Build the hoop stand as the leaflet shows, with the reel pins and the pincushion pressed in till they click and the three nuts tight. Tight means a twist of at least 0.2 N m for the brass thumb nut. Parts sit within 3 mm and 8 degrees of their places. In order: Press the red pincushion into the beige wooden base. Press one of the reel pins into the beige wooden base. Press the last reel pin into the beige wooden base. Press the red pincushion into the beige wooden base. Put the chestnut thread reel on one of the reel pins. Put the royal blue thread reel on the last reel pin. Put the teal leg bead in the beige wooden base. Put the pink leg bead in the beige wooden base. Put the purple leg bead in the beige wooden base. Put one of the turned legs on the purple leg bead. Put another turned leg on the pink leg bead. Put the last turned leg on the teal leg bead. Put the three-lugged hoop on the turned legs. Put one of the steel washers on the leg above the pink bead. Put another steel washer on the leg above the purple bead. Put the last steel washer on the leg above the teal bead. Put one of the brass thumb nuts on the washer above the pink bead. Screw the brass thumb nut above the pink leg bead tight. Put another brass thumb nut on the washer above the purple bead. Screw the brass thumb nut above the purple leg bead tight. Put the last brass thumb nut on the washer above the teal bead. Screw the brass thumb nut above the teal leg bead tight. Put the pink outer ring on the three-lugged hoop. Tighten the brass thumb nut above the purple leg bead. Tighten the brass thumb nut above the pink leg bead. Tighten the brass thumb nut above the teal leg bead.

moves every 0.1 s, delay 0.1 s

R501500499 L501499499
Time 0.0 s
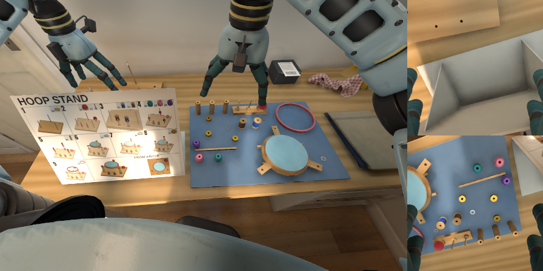C556 R517555319501600500403501524112t519434631i519566631m481566631r481434631e578534286 L426567341500600499597500475112t519566631i519434631m481434631r481566631e385544285 E513556

E510496
E536487
R501499498 E567475
E590467
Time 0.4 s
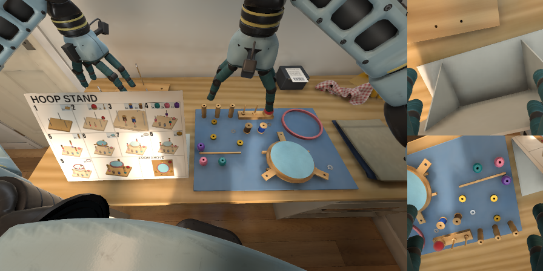C554 R524556317501600500405501531112t519434631i519566631m481566631r481434631e582534279 L435568346500600499595500467112t519566631i519434631m481434631r481566631e390545294 E517555

E594465
E576472
hold
hold
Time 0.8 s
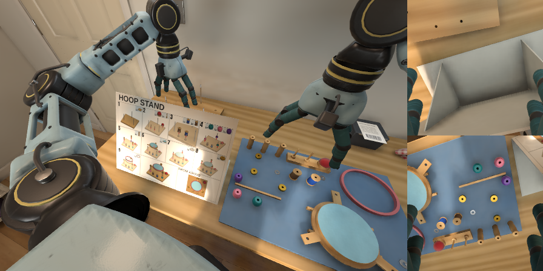C547 R553558300501600500423501564112t519434631i519566631m481566631r481434631e594537244 L481571359500600499576500435112t519566631i519434631m481434631r481566631e420548327 E539547

hold
hold
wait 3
R500499499 L500498498
R500495499e499496501 L500495498e501496500
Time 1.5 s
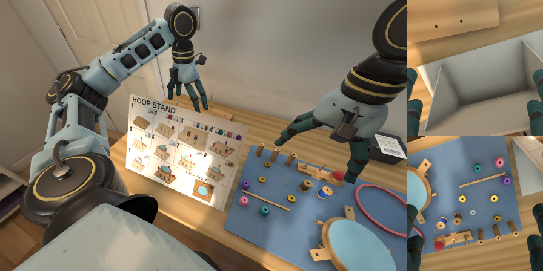C546 R556559297501600500426501567112t519434631i519566631m481566631r481434631e595537239 L487571360500600499574500432112t519566631i519434631m481434631r481566631e424548330 E541546

R500489498e500489501 L500489498e500489500
R500482498e500482500 L500482498e500482500
R500476498e499477500 L500475498e501477501
R500471498e498475501 L500470498e503477502
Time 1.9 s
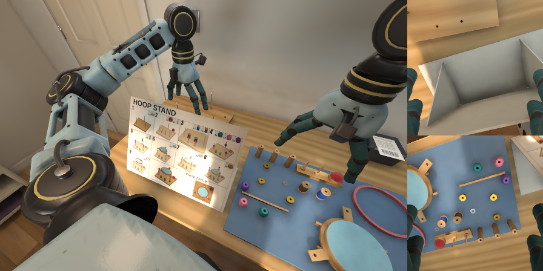C546 R556559297501600500426501567112t519434631i519566631m481566631r481434631e595537239 L487571360500600499574500432112t519566631i519434631m481434631r481566631e424548330 E541546

R500470498e498474501 L500470499e503476502
R500473499e499475501 L500473499e502476501
R500475499e499475501 L500475499e501476501
R500475498e500475501 L500475498e501475501
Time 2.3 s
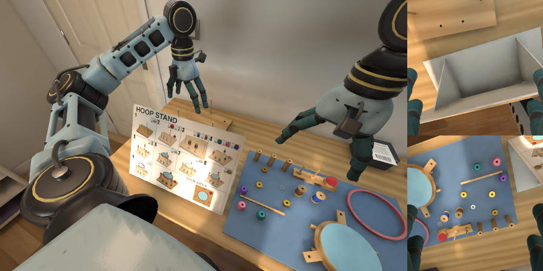C546 R556557297501600500426501567112t519434631i519566631m481566631r481434631e594536240 L487569360500600499574500432112t519566631i519434631m481434631r481566631e425548330 E541546

R500475498e500475500 L500474498e501475500
R500475498e500475500 L500474498e501475500
R500475498e499475501 L500474498e501475501
R500475498e499476501 L500474499e501475501
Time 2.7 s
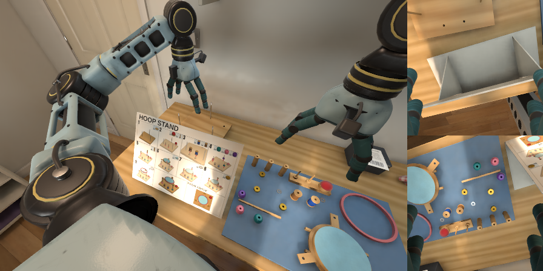C546 R556557297501600500426501567112t519434631i519566631m481566631r481434631e594536239 L487569360500600499574500432112t519566631i519434631m481434631r481566631e425548330 E541546

R500477498e500477501 L500476499e501477501
R500475498e500476501 L500475498e501476501
R500473498e500474501 L500474498e501474500
R500472498e499473501 L500472498e501473500
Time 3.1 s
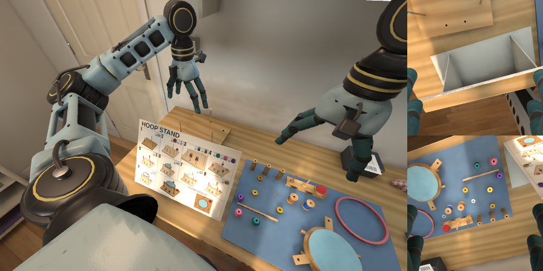C546 R556557297501600500426501567112t519434631i519566631m481566631r481434631e594536239 L486569360500600499574500432112t519566631i519434631m481434631r481566631e425548330 E541546

R500474498e499474500 L500473498e501474501
R500478498e500478500 L500477498e501478500
R500485499e501482500 L500484498e499480499
R500492499
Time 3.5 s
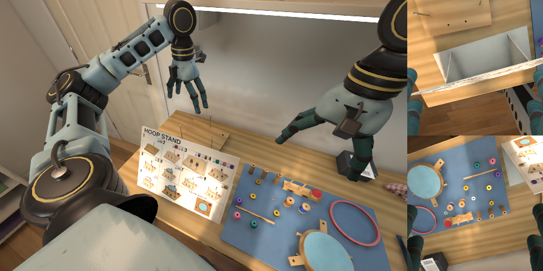C546 R556557297501600500426501567112t519434631i519566631m481566631r481434631e594536239 L486569360500600499574500432112t519566631i519434631m481434631r481566631e425547330 E541546

hold
hold
hold
hold
E499498
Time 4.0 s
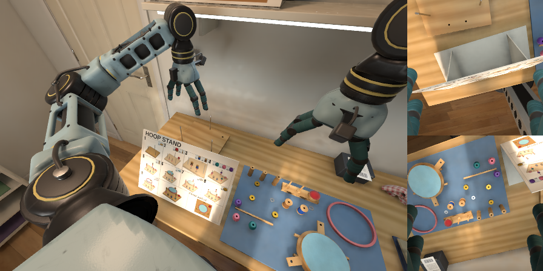C546 R556559297501600500426501567112t519434631i519566631m481566631r481434631e595537239 L486571360500600499574500432112t519566631i519434631m481434631r481566631e424548330 E541546

E482486
E456466
E434449
E431446
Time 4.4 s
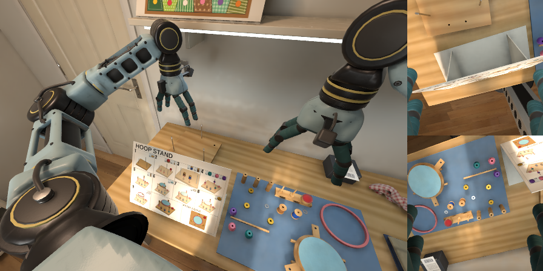C541 R549561302501600500419501559112t519434631i519566631m481566631r481434631e593539248 L473573356500600499580500440112t519566631i519434631m481434631r481566631e414550320 E535541

E450461
hold
hold
hold
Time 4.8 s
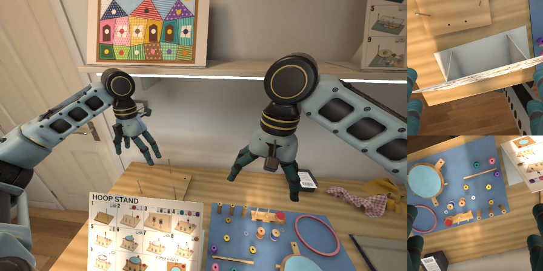C532 R532564309501600500409501541112t519434631i519566631m481566631r481434631e586543265 L446576346500600499591500458112t519566631i519434631m481434631r481566631e396554299 E523532

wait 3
R501499498
R501495498e500496500 L501494499e501496501
R501487498e500488500 L501487499e501488501
R501479498e499480500 L501478498e501480501
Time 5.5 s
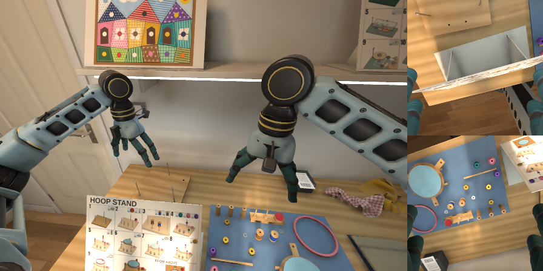C531 R532564309501600500408501540112t519434631i519566631m481566631r481434631e586543266 L446576346500600499591500459112t519566631i519434631m481434631r481566631e396554298 E523531

R501474498e498477501 L500474498e502478502
R500475498e499476501 L500474498e501477501
R500480498e500479501 L500480498e500478500
hold
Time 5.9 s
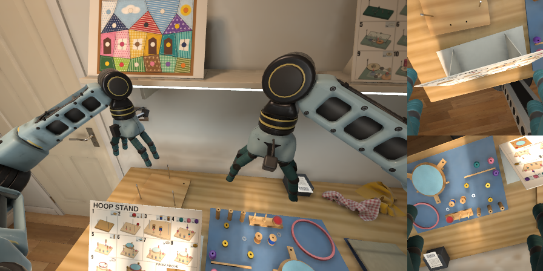C531 R532564309501600500408501540112t519434631i519566631m481566631r481434631e586544266 L446576346500600499591500459112t519566631i519434631m481434631r481566631e396555298 E523531

hold
hold
L501498499
hold
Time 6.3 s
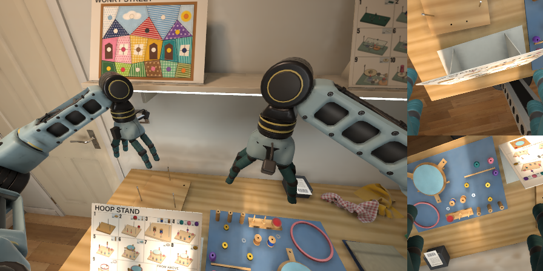C531 R532565309501600500408501540112t519434631i519566631m481566631r481434631e586543266 L446577346500600499591500459112t519566631i519434631m481434631r481566631e396554298 E523531

hold
R503499497 L502499497500501500500
R507500496e507496495 L504500496500503500500
R513502493e513493491 L508501495500506500500
R518503491e519490487 L512502495500509500500
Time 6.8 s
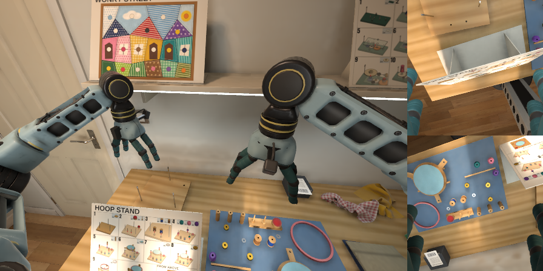C531 R532565308501600500408501540112t519434631i519566631m481566631r481434631e587543265 L446577346500600499591500458112t519566631i519434631m481434631r481566631e396554298 E523531

R525506488e524489482 L516504493501513500500
R531508486e528488476 L519505492501516500500
R535510485e530488472 L521506490500518500500
R536510485e529487470 L521505490500519500500
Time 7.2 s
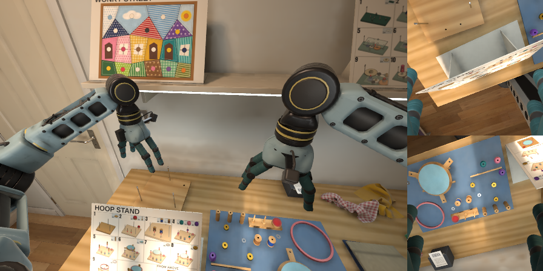C531 R540567305501600500408501540112t519434631i519566631m481566631r481434631e596539259 L451579344500600500583500445112t519566631i519434631m481434631r481566631e397555299 E523531

R536510485e526490470 L521506490500519500500
R535511485e524498473 L521507490500519500500
R536510486 L521506490500519500500
R537510487 L523505490500519500500
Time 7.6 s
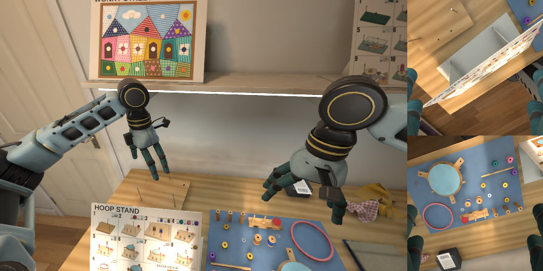C531 R553571300500600500408500540112t519434631i519566631m481566631r481434631e606535248 L458581341499600500568500427112t519566631i519434631m481434631r481566631e400555302 E523531

R537511486 L523506490500519500500
R536511484 L524507489500519499500
R536511483 L523508489500519499500
R536510483 L522507490500519499500
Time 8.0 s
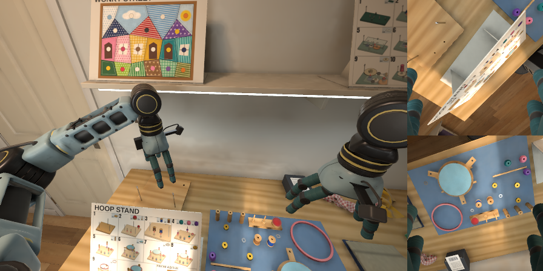C531 R566575296500600500408500540112t519434631i519566631m481566631r481434631e614540238 L466583338499600500548500413112t519566631i519434631m481434631r481566631e403557305 E523531

R535509483 L521507491500519500500
R535509483e512507471 L521507492500519500500
R534510484e511506471 L521507491500519500500e513500509
R534510485 L520506490500519500500e511496508
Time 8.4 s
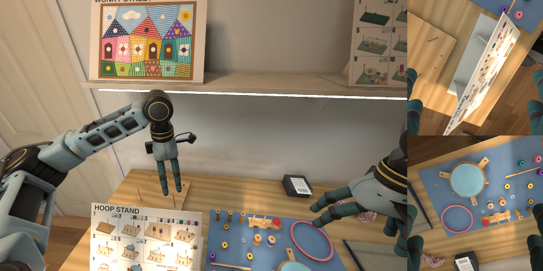C531 R579579290500600500408500540112t519434631i519566631m481566631r481434631e619544227 L474586335499600500526500403112t519566631i519434631m481434631r481566631e407558309 E523531

R533512484500502500500 L521506489500519500500e512493508
R533513483500504499500 L522506490500519499500
R532515483500506499500 L523506490500519499500
R530518483500507499500 L522506490500519499500t500499500i500501500m500501500r500499500
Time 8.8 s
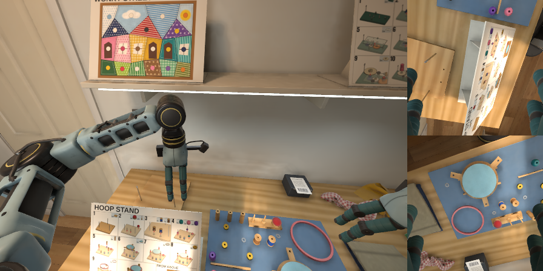C531 R591583285500600501409500542112t519434631i519566631m481566631r481434631e622547216 L481588332499600500502500400112t519566631i519434631m481434631r481566631e412556312 E523531

R528519483500508500500 L522508490500519500500t500495501i500507502m500507502r500493502
R527520482500509500500 L523510490500519500500t500497500i500503500m500503500r500497500
R527520481500510500500 L523512490500519500500t500494502i500510503m500510503r500490503
R527520479499511499500 L523514490500519499500t500499499i500501499m500501499r500499499
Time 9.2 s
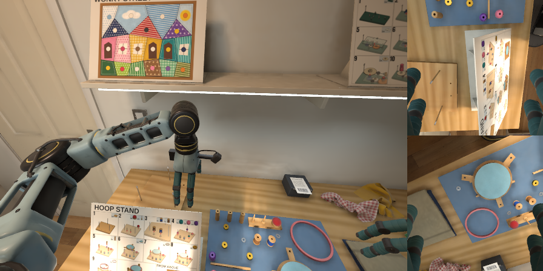C531 R602590279500600501414500550112t519434631i519566631m481566631r481434631e624551206 L489591328499600500478500402108t519562632i519438632m481438632r481562632e418558315 E523531

R527520479500511499500 L523515490500519499500t500494501i500509502m500509502r500491502
R527520480500511499500 L523516491500519500500t500499499i500500498m500500498r500500498
R527519480500510499500 L522516492500519500500t500495501i500508501m500508501r500492501
R526519480500510500500 L522516492500518499500t500499499i500499498m500499498r500501498
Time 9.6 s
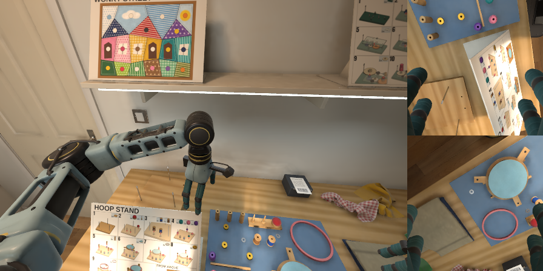C531 R612598272500600501421500562112t519434631i519566631m481566631r481434631e623554196 L498597325499600500455500411097t519558632i519444633m481444633r481556633e425560318 E523531

R526519479500510500500 L522516491500519499500t500494501i500508501m500508501r500492501
R525519479500511500500 L522516491500519500500t500499499i500499499m500499499r500501499
R526519480500511499500 L522516491500519500500t500495501i500508501m500508501r500492501e520504504
R525518481500510499500 L522516491500519499500t500499499i500499499m500499499r500501499
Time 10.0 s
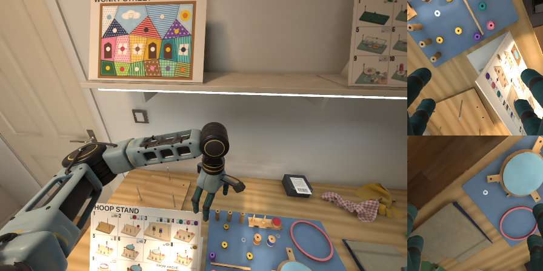C531 R622605265500600500430500571112t519434631i519566631m481566631r481434631e621555187 L506603323499600500436499424089t519554632i519448633m481448633r481552633e432563319 E523531

R521516484500508499500 L521516491500519499500t500495500i500508500m500508500r500492500
R517513487500507499500 L522515491500519499500t500499499i500499499m500499499r500501499
R511509490500505500500 L522514491500519499500t500497500i500505500m500505500r500495500
R507505493500503500500 L522514490500519499500t500489500i500516499m500516499r500484499
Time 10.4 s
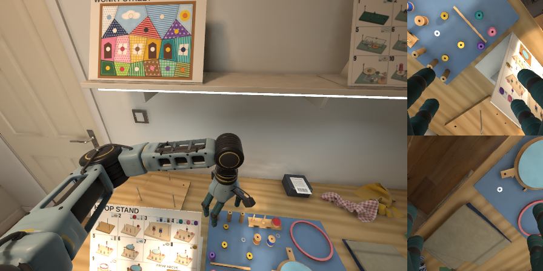C531 R630611259500600500438500579112t519434631i519566631m481566631r481434631e619556182 L515609320499600500419499441081t519550632i519452632m481452632r481548632e440565320 E523531

L522515491501519499500t500497500i500503500m500503500r500497500
R500501498 L522515491501519499500t500490499i500513499m500513499r500487499
L522515491500519500500t500503499i500493499m500493499r500507499
L522516491500519500500t500502499i500495499m500495499r500505499
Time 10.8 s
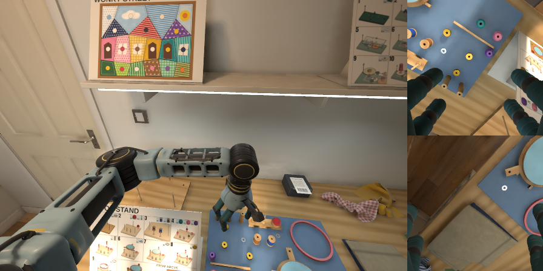C531 R632613257500600500440500580112t519434631i519566631m481566631r481434631e619556181 L523614317499600500407500462066t519543632i519461632m481461632r481539632e448567320 E523531

L521515491500518499500t500504500
L520514492500517499500t500500501i500498500m500498500r500502500
L517512492500515499500t500499500
L513510493501513499500t500499500i500501500m500501500r500499500
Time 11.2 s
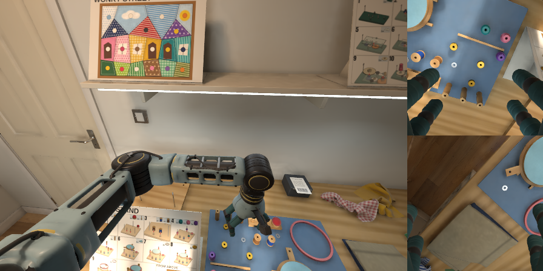C531 R632613257500600500440500580112t519434631i519566631m481566631r481434631e619556181 L531620314499600500401499484072t519545631i519456631m481456631r481544631e456569319 E523531

L509508495501509499500t500496500i500507500m500507500r500493500
L505505497500506499500t500499500i500501500m500501500r500499500
L502503498r500501500
hold
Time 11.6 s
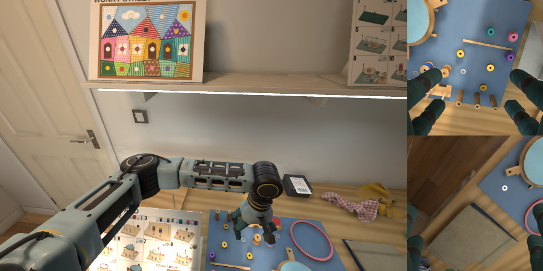C531 R632613257500600500440500580112t519434631i519566631m481566631r481434631e618556181 L536623312500600500400500498066t519542631i519460631m481460631r481540631e460570318 E523531

hold
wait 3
R498498499 L498499500
R497498499 L497499499
hold
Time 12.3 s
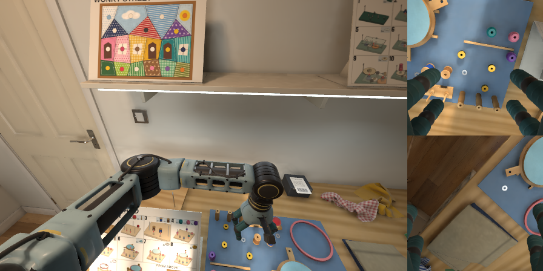C531 R632613257500600500440500580112t519434631i519566631m481566631r481434631e619556181 L536624312500600500400500498069t519543631i519458631m481458631r481543631e460571318 E523531

hold
hold
hold
B505499498
B515498494
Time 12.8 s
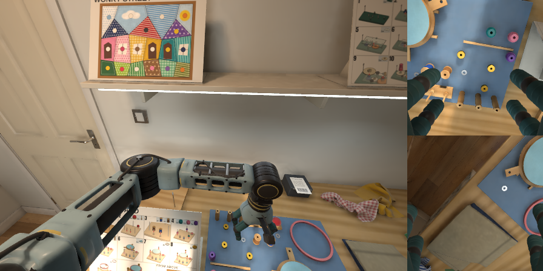C531 R632613257500600500440500580112t519434631i519566631m481566631r481434631e619556181 L536624312500600500400500498069t519543631i519458631m481458631r481543631e460571318 E523531

B525496490
L501501504 B534495487
B541493485
B546492482
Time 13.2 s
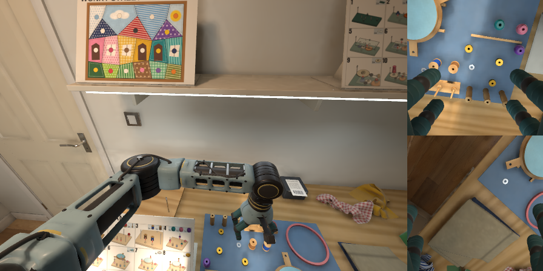C531 R632613258500600501440500580112t519434631i519566631m481566631r481434631e620556183 L536624313500600500400500498069t519543631i519458631m481458631r481543631e461571320 E523531

B549492481
B550492480
B549492481
B546492483
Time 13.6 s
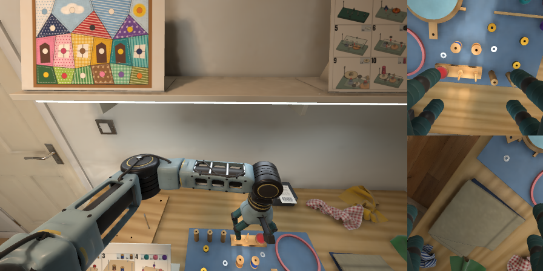C531 R632613257500600500440500580112t519434631i519566631m481566631r481434631e618556181 L536624312500600500400500498069t519543631i519458631m481458631r481543631e460571318 E523531

B540493485
B532495487
B522497491
B512498495
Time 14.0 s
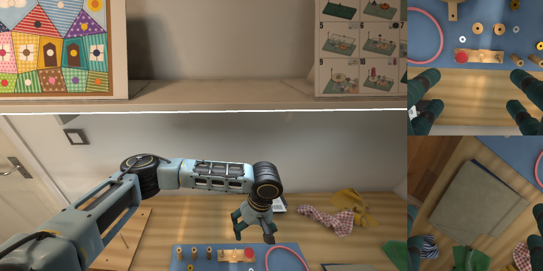C531 R631613256500600500440500580112t519434631i519566631m481566631r481434631e617556179 L535624311500600500400500498069t519543631i519458631m481458631r481543631e459570317 E523531

hold
hold
hold
hold
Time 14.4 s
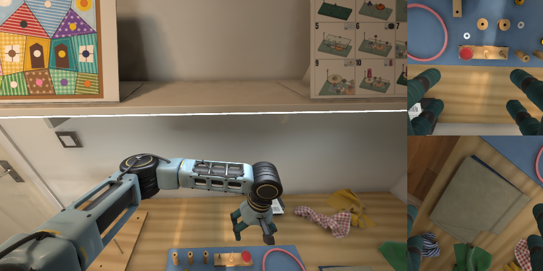C531 R631613257500600501440500580112t519434631i519566631m481566631r481434631e618556180 L535623312500600500400500498069t519543631i519458631m481458631r481543631e460571318 E523531

hold
E502507
E507530
E513560
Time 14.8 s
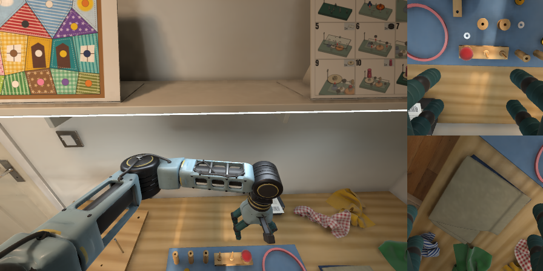C532 R632613257500600500440500580112t519434631i519566631m481566631r481434631e618556181 L536624312500600500400500499069t519543631i519458631m481458631r481543631e460570318 E523532

E519583
E520588
E516571
hold
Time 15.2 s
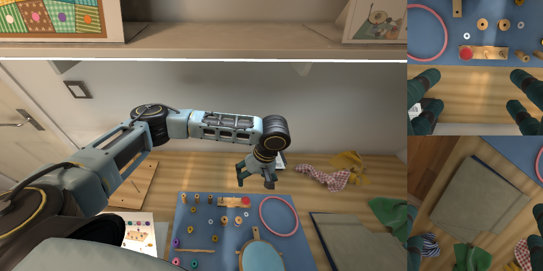C549 R634606252500600500446500584112t519434631i519566631m481566631r481434631e615549177 L542617313500600500400500505069t519543631i519458631m481458631r481543631e467564325 E527549

hold
hold
hold
hold
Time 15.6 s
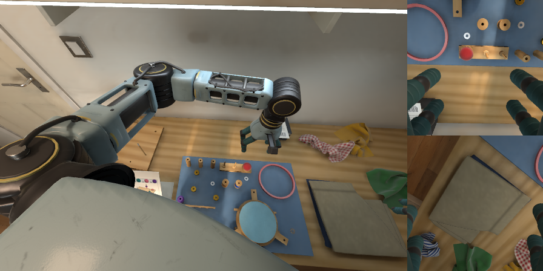C557 R634603250500600500449500586112t519434631i519566631m481566631r481434631e613546175 L545614315500600500400500509069t519543631i519458631m481458631r481543631e470561328 E529557

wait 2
L499500500500499500500
L499502500500497500500
L499504500500494500500
L500507501500491500500t500499500i500501500m500501500r500499500
L501509501500487500500i500500499m500500499
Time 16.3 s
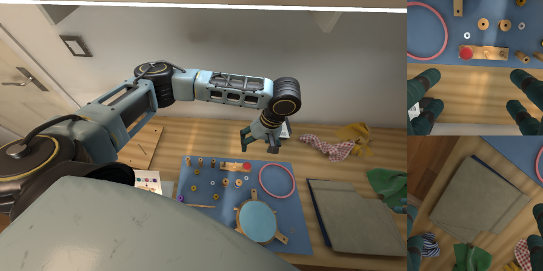C557 R634603250500600500449500586112t519434631i519566631m481566631r481434631e613546175 L545615315500600500400500505069t519543631i519458631m481458631r481543631e470561328 E529557

L501511501500485500500i500501500m500501500
L501512501500483499500
L501512501501482499500i500501500m500501500
L501512501501481500500r500499500
